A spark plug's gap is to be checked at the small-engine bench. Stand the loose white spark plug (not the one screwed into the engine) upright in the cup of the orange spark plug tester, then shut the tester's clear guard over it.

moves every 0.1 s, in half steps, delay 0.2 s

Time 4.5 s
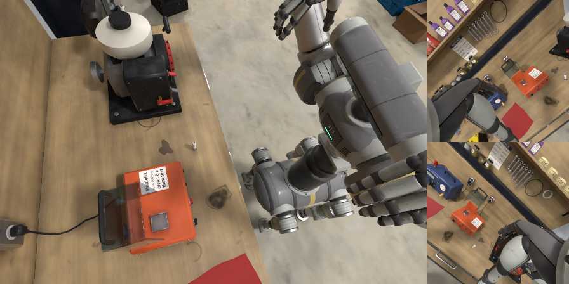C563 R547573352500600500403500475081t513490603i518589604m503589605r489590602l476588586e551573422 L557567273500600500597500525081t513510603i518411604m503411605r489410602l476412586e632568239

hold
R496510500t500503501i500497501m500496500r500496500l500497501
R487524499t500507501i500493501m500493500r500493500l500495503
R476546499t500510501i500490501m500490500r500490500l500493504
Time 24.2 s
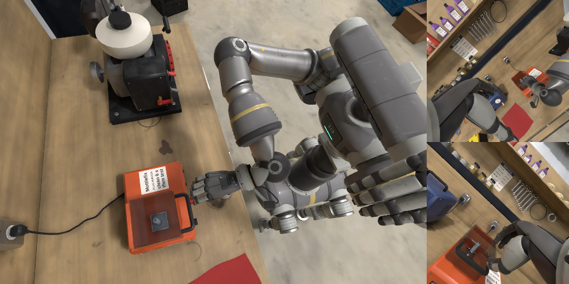C563 R499646284451586487416450478028t513519604i518559605m503559605r490560602l477561591e516607371 L558567273500600500597500525081t513510603i518411604m503411605r489410602l476412586e632568239

R502484503
R500496500
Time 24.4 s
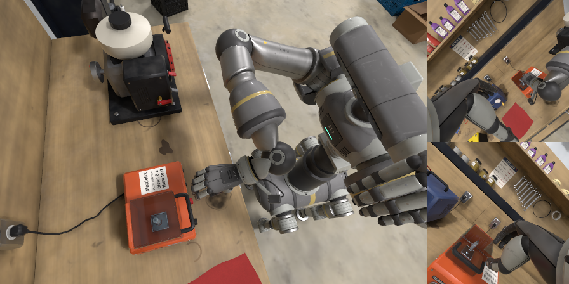C563 R500640286458590489413457477028t513519604i518559605m503559605r490560602l477562591e516604373 L557567273500600500597500525081t513510603i518411604m503411605r489410602l476412586e632568239

hold
hold
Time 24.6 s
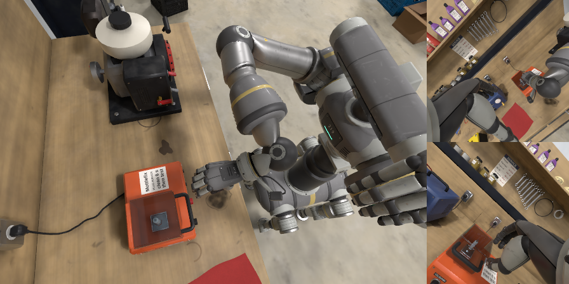C563 R500638286461591489412459477028t513519604i518559605m503559605r490560602l477562591e517603374 L557567273500600500597500525081t513510603i518411604m503411605r489410602l476412586e632568239

hold
hold
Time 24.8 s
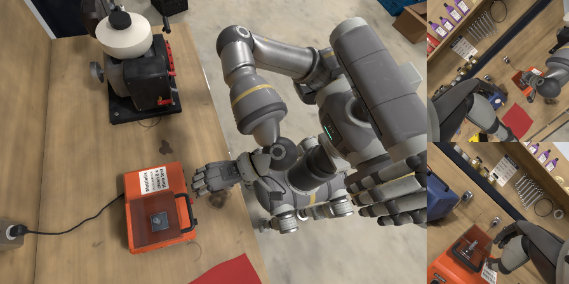C563 R500638286461591489412459477028t513519604i518559605m503559605r490560602l477562591e517603374 L557567273500600500597500525081t513510603i518411604m503411605r489410602l476412586e632568239

hold
hold
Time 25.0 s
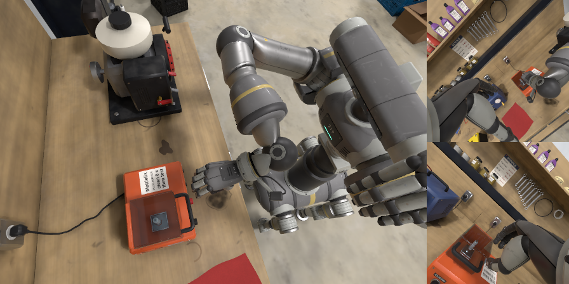C563 R500638286461591489412459477028t513519604i518559605m503559605r490560602l477561591e517603374 L557567273500600500597500525081t513510603i518411604m503411605r489410602l476412586e632568239

hold
hold
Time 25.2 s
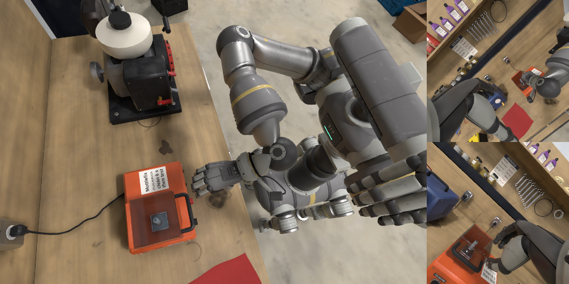C563 R500638286461591489412459477028t513519604i518559605m503559605r490560602l477561591e517603374 L557567273500600500597500525081t513510603i518411604m503411605r489410602l476412586e632568239

hold
hold
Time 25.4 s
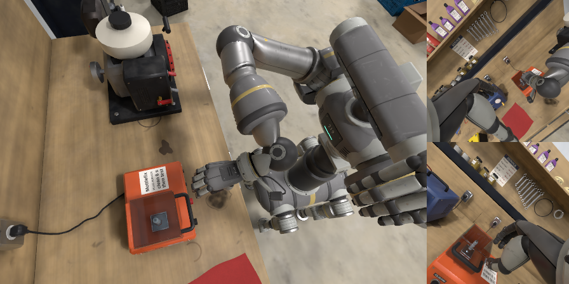C563 R500638286461591489412459477028t513519604i518559605m503559605r490560602l477562591e517603374 L557567273500600500597500525081t513510603i518411604m503411605r489410602l476412586e632568239

done
